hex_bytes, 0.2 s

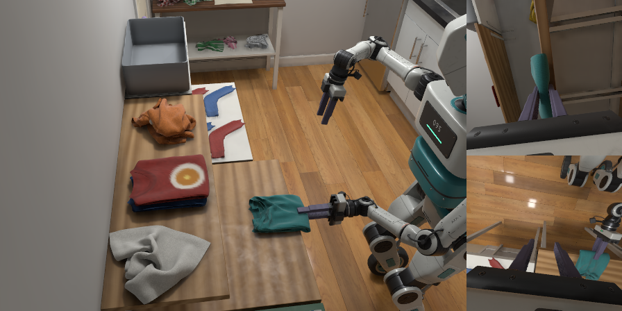R 363 1027 1409, -17 98 -3, 13 0 -99, 51. L 256 1239 1080, -99 0 -13, 0 100 0, 23. Base. Camera 2006, 0 66 75, 100 0 0

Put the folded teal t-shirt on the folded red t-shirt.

80080080080080080099B800800800800800800D9B800800800
